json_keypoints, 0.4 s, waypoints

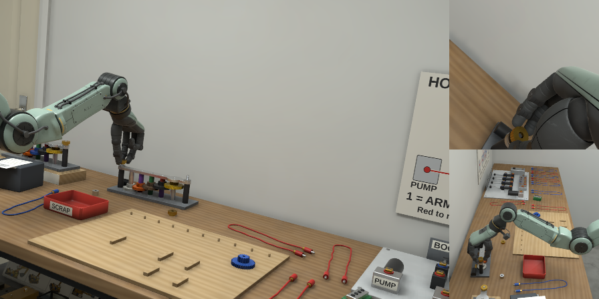R 827 24 108, 0 0 -100, 98 18 0, 18, tips 20 36 149, 31 73 150, 8 73 151, -14 48 79. Base. Camera -389 -1023 439, 86 48 -17, 50 -86 12
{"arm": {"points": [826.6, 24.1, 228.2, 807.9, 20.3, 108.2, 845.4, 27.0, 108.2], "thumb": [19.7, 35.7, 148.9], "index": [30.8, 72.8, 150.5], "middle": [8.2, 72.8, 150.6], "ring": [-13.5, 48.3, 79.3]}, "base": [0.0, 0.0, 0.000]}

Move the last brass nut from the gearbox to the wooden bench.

{"arm": {"points": [826.2, 22.9, 227.9, 817.6, 16.1, 107.9, 834.1, 29.4, 107.9], "thumb": [20.7, 51.3, 144.9], "index": [29.7, 67.1, 148.4], "middle": [7.8, 66.6, 147.2], "ring": [-13.5, 48.4, 73.4]}, "base": [0.0, 0.0, 0.001]}
